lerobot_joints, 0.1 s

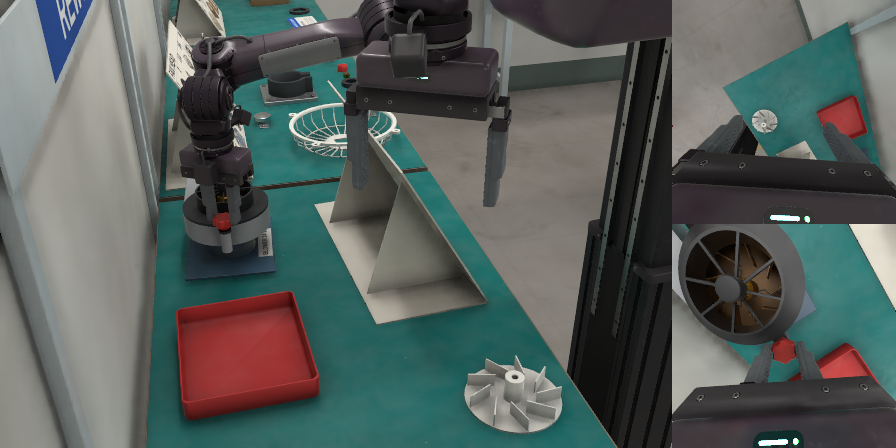R joints 20 21 -2 63 -75 -69 14, 490 -314 907, -1 -1 -100, -80 59 0, 34. L joints 130 62 -124 136 -79 14 -145, 343 236 1208, 0 0 -100, 82 -57 0, 110. Torso joints 946. Base. Camera 562 796 1514, -20 -84 -50, -97 26 -4
{"right_j1.pos": 20.1, "right_j2.pos": 21.1, "right_j3.pos": -1.8, "right_j4.pos": 63.2, "right_j5.pos": -74.8, "right_j6.pos": -69.2, "right_j7.pos": 14.5, "right_grip.pos": 31, "left_j1.pos": 130.1, "left_j2.pos": 62.0, "left_j3.pos": -123.8, "left_j4.pos": 135.9, "left_j5.pos": -78.9, "left_j6.pos": 14.0, "left_j7.pos": -145.1, "left_grip.pos": 100, "t1.pos": 945.5, "forward.pos": 0.0, "left.pos": 0.0, "turn_left.pos": 0.0}

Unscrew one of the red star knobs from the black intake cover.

{"right_j1.pos": 22.8, "right_j2.pos": 25.4, "right_j3.pos": -10.4, "right_j4.pos": 62.2, "right_j5.pos": -76.1, "right_j6.pos": -61.8, "right_j7.pos": -5.1, "right_grip.pos": 0, "left_j1.pos": 130.0, "left_j2.pos": 62.0, "left_j3.pos": -123.8, "left_j4.pos": 135.8, "left_j5.pos": -79.0, "left_j6.pos": 14.0, "left_j7.pos": -145.2, "left_grip.pos": 100, "t1.pos": 945.4, "forward.pos": -0.1, "left.pos": 0.2, "turn_left.pos": 0.0}
